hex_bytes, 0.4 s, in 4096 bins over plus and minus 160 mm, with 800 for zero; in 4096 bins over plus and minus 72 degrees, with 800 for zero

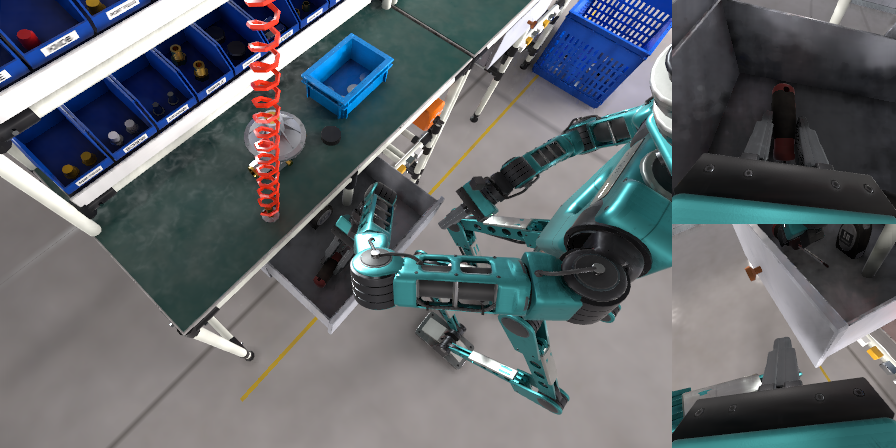R 315 871 389, -67 64 -36, -47 0 88, 0. L 24 898 285, -52 61 -59, -75 0 66, 31. Camera 944, 3 91 40, 100 -4 0

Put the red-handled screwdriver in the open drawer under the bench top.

7FB7FC80C800800800FFF72D8008AC800800800FF5
